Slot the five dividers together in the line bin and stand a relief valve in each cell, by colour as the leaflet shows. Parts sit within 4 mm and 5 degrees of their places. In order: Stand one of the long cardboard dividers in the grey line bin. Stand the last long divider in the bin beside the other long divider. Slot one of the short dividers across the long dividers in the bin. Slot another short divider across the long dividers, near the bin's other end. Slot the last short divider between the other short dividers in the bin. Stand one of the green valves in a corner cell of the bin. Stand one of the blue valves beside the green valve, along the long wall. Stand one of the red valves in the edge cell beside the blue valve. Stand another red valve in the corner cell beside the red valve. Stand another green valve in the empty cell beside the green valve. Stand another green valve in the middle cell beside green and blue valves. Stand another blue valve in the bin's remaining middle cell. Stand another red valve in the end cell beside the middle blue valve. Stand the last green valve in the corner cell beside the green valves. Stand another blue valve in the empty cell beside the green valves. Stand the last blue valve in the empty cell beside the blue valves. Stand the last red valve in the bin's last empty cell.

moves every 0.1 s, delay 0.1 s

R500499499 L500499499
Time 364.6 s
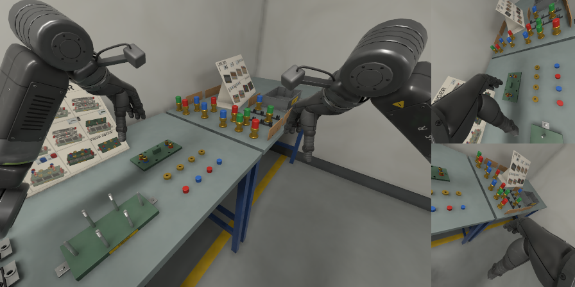C533 R548556336500600500501500600096t515488623i521606624m504606625r487607622l472604602e605553283 L445550347500600500499500400096t515512623i521394624m504394625r487393622l472396602e401559292 E500524

R500497498 L500497499
R500492498e501491497 L500492498e503495499
R500485498501500500500e502482493 L500485497501500500500e504489497
R500479497e502474491 L500479497e504483495
R500476497e501472491 L500476497e505479495
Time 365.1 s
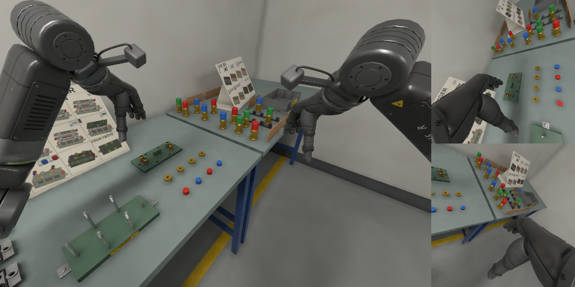C533 R548556338500600500501500600096t515488623i521606624m504606625r487607622l472604602e606550283 L445550349500600501499501400096t515512623i521394624m504394625r487393622l472396602e402559293 E500524

R500472498e499469492 L500472498e507476496
R500472500e499470493 L500472499e507475495
R499474499e499471493 L500474499e505475495
R500478499e499475493 L500478499e503478494
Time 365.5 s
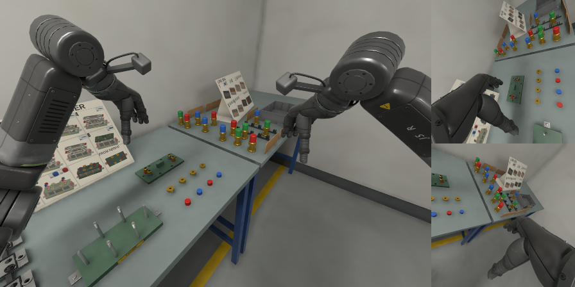C530 R548556343500600501501499600096t515488623i521606624m504606625r487607622l472604602e605549286 L445550354500600501499501400096t515512623i521394624m504394625r487393622l472396602e405559297 E500524

R500476499e499474493 L500477499e504477495
R500475499e499473494 L500475499e504476495
R500477499e499474494 L500477499e503477495
R500478499e499475495 L499478500e503478495
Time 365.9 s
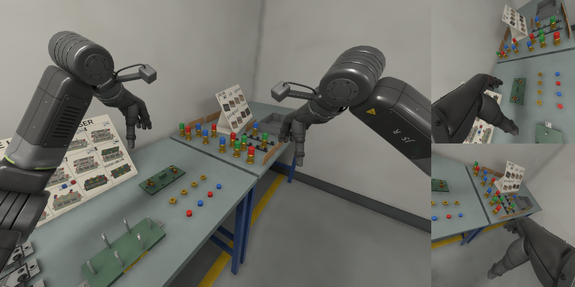C528 R548557348500600500501500600096t515488623i521606624m504606625r487607622l472604602e605549288 L445551359500600501499501400096t515512623i521394624m504394625r487393622l472396602e406560300 E500524

R499477500e499474495 L499477500e503477496
R499477500e499475496 L500477500e503478497
R500480499e499479497 L500481499e503481497
R500479499e499478496 L500479499e503480497
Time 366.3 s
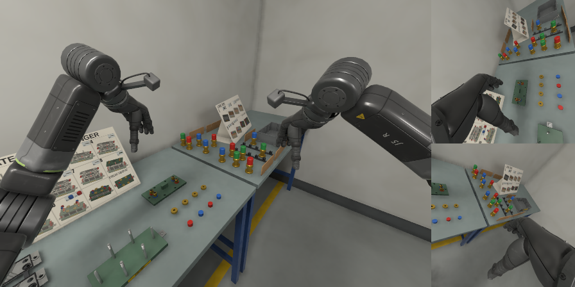C526 R548558352500600500501500600096t515488623i521606624m504606625r487607622l472604602e605548290 L445552363500600501499501400096t515512623i521394624m504394625r487393622l472396602e407561303 E500524

R500478499e499476497 L500477499e503478497
R500478499e499475497 L500477499e503478498
R500480499e499478498 L500480499e503481498
R500479499e499477498 L500480499e503480498
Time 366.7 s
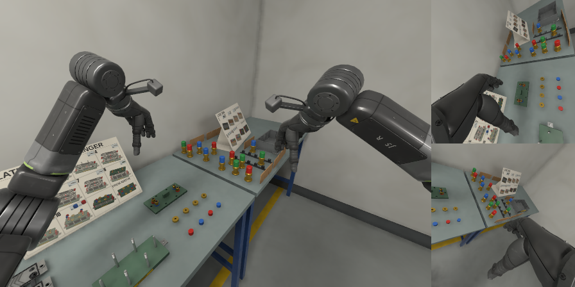C525 R548559355500600500501500600096t515488623i521606624m504606625r487607622l472604602e605549291 L445553366500600501499501400096t515512623i521394624m504394625r487393622l472396602e408562305 E500524

R499476500e499474498 L500476499e504477499
R500475500500500500500e499473498 L499475500500500500500e504476499
R500476499e500474498 L499477499e504478500
R500480499e501476498 L500480499e503481500
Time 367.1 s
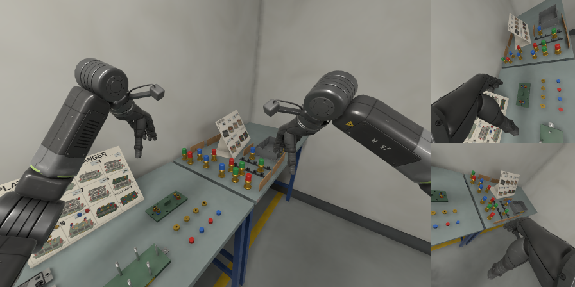C524 R548561357500600500501500600096t515488623i521606624m504606625r487607622l472604602e605549292 L445555368500600500499500400096t515512623i521394624m504394625r487393622l472396602e410564306 E500524

R500484499e501480498 L500484499e503485500
R500489499e501487499 L500490499e503491501
Le503498501
L500498498
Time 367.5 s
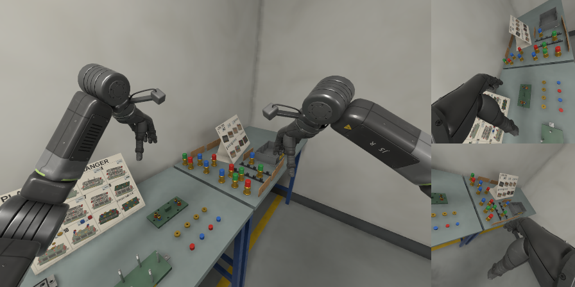C524 R548563358500600500501500600096t515488623i521606624m504606625r487607622l472604602e605550292 L445557369500600500499500400096t515512623i521394624m504394625r487393622l472396602e410567306 E500524

hold
R499498498500500500500 L499497498500500500500
R499498498
hold
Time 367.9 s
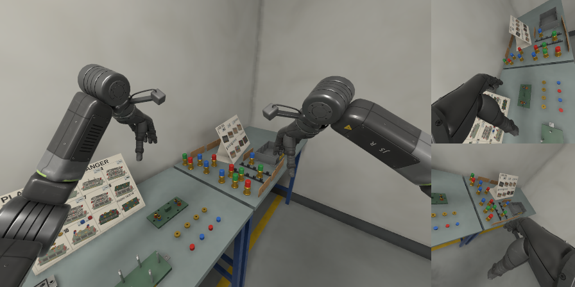C524 R548562358500600500501500600096t515488623i521606624m504606625r487607622l472604602e605550292 L445556369500600500499500400096t515512623i521394624m504394625r487393622l472396602e411567306 E500524

R502504495500499500500 L500499499
R504511491500498500500
R507526484500497500500
R509539479500497500500
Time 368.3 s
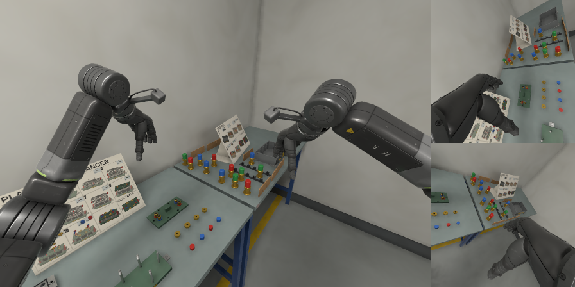C524 R549565356500600500499500600096t515488623i521606624m504606625r487607622l472604602e609553289 L445556369500600500499500400096t515512623i521394624m504394625r487393622l472396602e411567306 E500524

R512550477500496500500
R512553477500496500500
R512554477500496500500
R511555475499496500500
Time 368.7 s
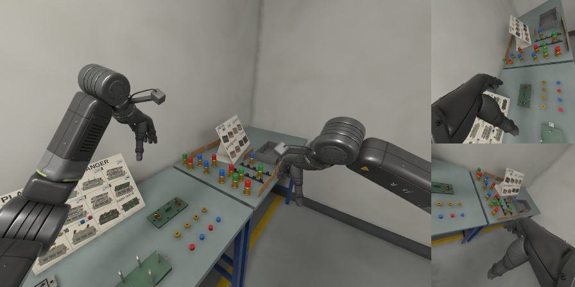C524 R553585347500600500494500600096t515488623i521606624m504606625r487607622l472604602e618563279 L445556369500600500499500400096t515512623i521394624m504394625r487393622l472396602e411567306 E500524

R511554475499496500500
R511553476500496500500
R511551477500497500500
R510546479500497500500
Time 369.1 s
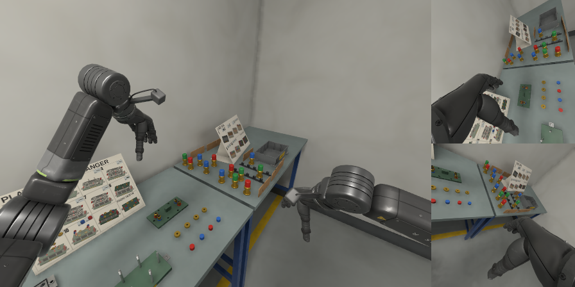C524 R558607338500600500489500599096t515488623i521606624m504606625r487607622l472604602e625570267 L445556369500600500499500400096t515512623i521394624m504394625r487393622l472396602e411567306 E500524

R507537484500497500500
R504526490
R501514495500499500500
hold
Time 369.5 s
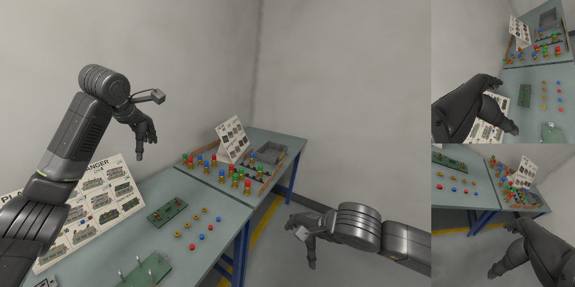C524 R560621333500600500486500599096t515488623i521606624m504606625r487607622l472604602e627572261 L445556369500600500499500400096t515512623i521394624m504394625r487393622l472396602e410567307 E500524

R499500499
hold
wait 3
R499497499
R499497498
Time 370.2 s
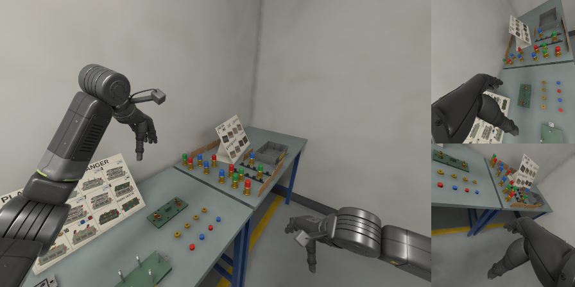C524 R560622333500600500486500599096t515488623i521606624m504606625r487607622l472604602e628573261 L445556369500600500499500400096t515512623i521394624m504394625r487393622l472396602e411567307 E500524

hold
hold
hold
hold
B503498500
